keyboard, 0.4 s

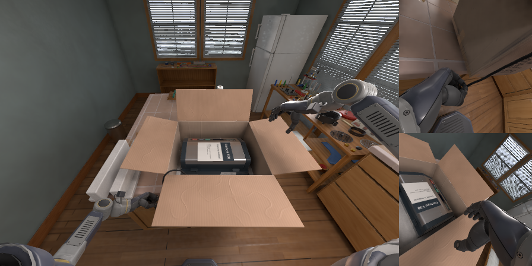R 351 357 460, -5 99 9, -48 -10 87, 70, tips 15 4 124, 21 89 126, 4 89 125, -13 89 122, -28 92 108. L -205 719 256, 86 42 -28, -15 -33 -93, 0, tips 18 -58 115, 14 -71 126, 6 -45 62, -11 -43 56, -22 -42 51. Base. Head 0 41. Camera 1674, 0 66 75, 100 0 0

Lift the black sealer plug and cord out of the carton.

R> x1 L> d5 f3 w2 z35 thumb -7 73 28 index -13 -74 38 middle 0 3 10 ring 1 2 6 little 0 2 6
